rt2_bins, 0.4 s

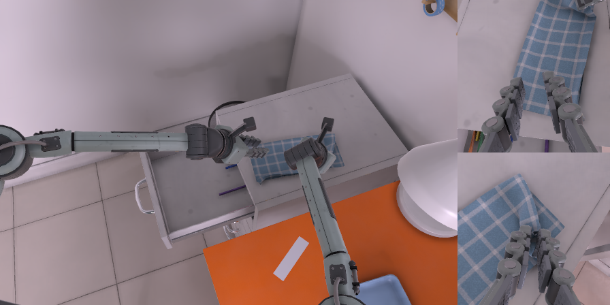R 848 -229 160, 59 -21 -78, -32 -95 0, 8. L 773 -59 199, 61 -35 -71, -50 -87 0, 24. Camera 296 -208 962, 48 24 -85, 43 -90 -1

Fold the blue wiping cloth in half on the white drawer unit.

0 141 103 124 124 118 112 235 128 128 128 128 128 128 203
